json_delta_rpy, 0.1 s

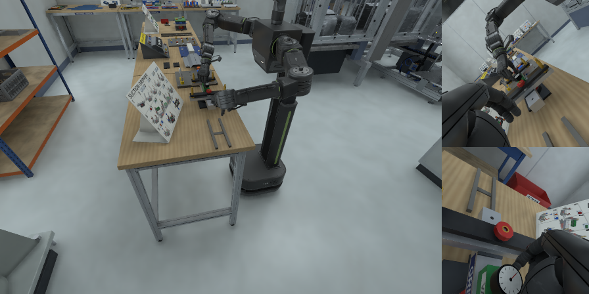R 447 -29 1013, -3 1 -100, 50 86 0, 18, tips 11 18 105, 13 60 105, 5 37 59, -8 34 53, -18 33 48. L 445 355 1070, -1 -34 -94, -1 94 -34, 52, tips 13 -7 105, 20 -71 106, 6 -72 105, -9 -34 55, -18 -33 50. Base. Camera 655 1177 1595, -19 -71 -67, -97 23 2

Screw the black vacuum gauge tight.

{"right": {"grip": 0.05, "thumb": {"thumb_x": -2.0, "thumb_y": -13.2, "thumb_z": 2.2}, "index": {"index_x": -2.1, "index_y": 12.5, "index_z": 1.9}}, "left": {"grip": 0.65}}
